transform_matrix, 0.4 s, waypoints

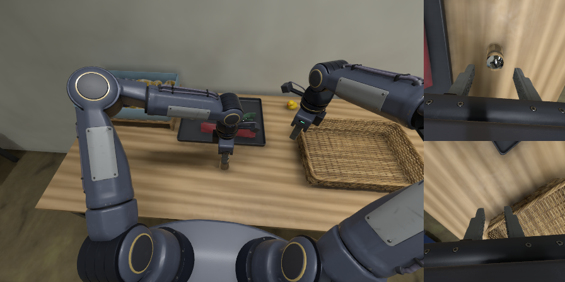R 460 -246 202, 0 0 -100, 85 -52 0, 30. L 413 -11 117, 0 -1 -100, -100 -1 0, 62. Base. Head 5 55. Camera 45 5 712, 57 5 -82, 9 -100 0
right matrix: 0.522 0.853 -0.005 0.460 0.853 -0.522 -0.002 -0.246 -0.004 -0.003 -1.000 0.202; gripper: 0.030
left matrix: 0.008 -1.000 0.000 0.413 -1.000 -0.008 -0.005 -0.011 0.005 0.000 -1.000 0.117; gripper: 0.062
base: 0.000 0.000 0.000
head: 0.086 0.960

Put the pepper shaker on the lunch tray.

right matrix: 0.522 0.853 -0.004 0.460 0.853 -0.522 -0.002 -0.245 -0.004 -0.003 -1.000 0.202
left matrix: 0.008 -1.000 0.000 0.413 -1.000 -0.008 -0.005 -0.011 0.005 0.000 -1.000 0.081
head: 0.087 0.960
